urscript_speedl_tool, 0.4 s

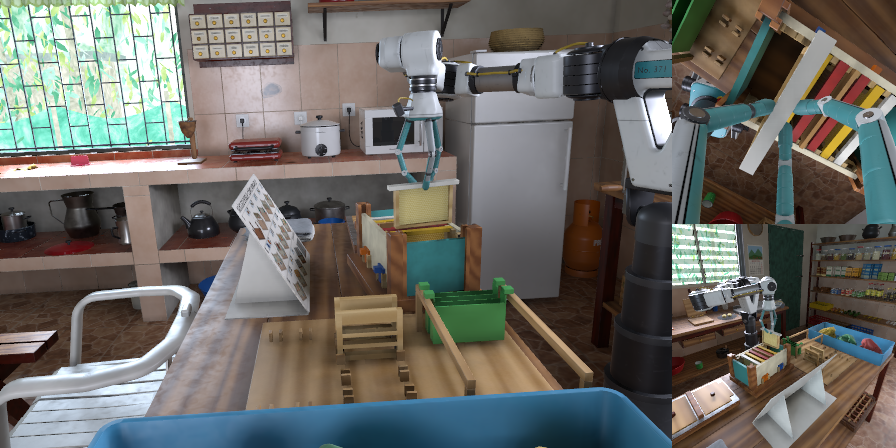R 192 218 1138, 0 100 -1, -18 1 98, 19, tips 0 -16 201, 13 9 200, -12 9 199. Base. Camera 496, -1 26 97, 100 4 0

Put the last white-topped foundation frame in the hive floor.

speedl(in_tool([-0.005, 0.009, 0.134, 0.12, 0.04, 0.02]), a=5)
rq_move(249)
set_thumb([0.000, 0.000, 0.000])
set_index([0.000, 0.000, 0.000])
set_middle([0.000, 0.000, 0.000])
set_base([0.000, 0.000, 0.000])
